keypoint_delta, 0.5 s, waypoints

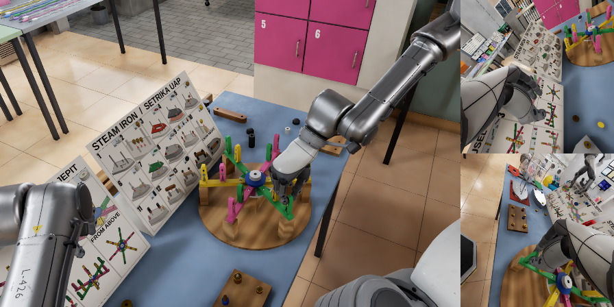R 128 654 588, 1 100 0, -86 1 -51, 1, tips 16 38 134, 17 61 135, 7 49 68, -11 47 60. L -288 560 405, 0 100 0, 7 0 -100, 32, tips 15 -27 134, 25 -75 135, 7 -75 135, -11 -44 71. Base. Camera 804, -1 66 76, 100 2 0

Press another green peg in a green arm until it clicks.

R498498500497500497505500502t501515495i502486495m500499500r500500500 L500500500501499496500499505t500501500i500501500m500500500r500500500 B500500500
